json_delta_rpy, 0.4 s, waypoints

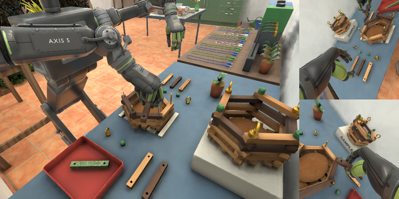R 526 -59 158, 0 -2 -100, 94 35 -1, 14, tips 15 33 124, 24 61 125, 6 62 125, -10 42 56, -22 42 51. L 404 327 202, -1 -1 -100, -82 57 0, 34, tips 15 -22 124, 24 -71 125, 7 -71 125, -10 -40 66, -21 -39 60. Base. Camera 758 -379 482, -45 64 -62, 83 56 -3

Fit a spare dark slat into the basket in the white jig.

{"right": {"position": {"x": -40.7, "y": 85.4, "z": 1.1}, "rotation": {"roll": 0.7, "pitch": 0.4, "yaw": 28.5}, "grip": 0.00, "thumb": {"thumb_x": 1.0, "thumb_y": 11.1, "thumb_z": -3.2}, "index": {"index_x": -0.9, "index_y": -5.3, "index_z": -1.3}, "middle": {"middle_x": -0.3, "middle_y": -4.5, "middle_z": -1.7}, "ring": {"ring_x": -0.2, "ring_y": 0.2, "ring_z": -0.3}, "little": {"little_x": 0.4, "little_y": 0.0, "little_z": -0.1}}, "left": {"position": {"x": 0.0, "y": 0.3, "z": 0.1}, "thumb": {"thumb_x": 0.2, "thumb_y": 0.8, "thumb_z": 0.0}, "index": {"index_x": 0.0, "index_y": -0.7, "index_z": 0.0}, "middle": {"middle_x": 0.0, "middle_y": -0.7, "middle_z": 0.0}, "ring": {"ring_x": -0.1, "ring_y": -0.3, "ring_z": -0.6}, "little": {"little_x": -0.5, "little_y": 0.1, "little_z": -0.7}}, "base": {"forward": 0.0, "left": 0.1, "turn_left": 0.0}}
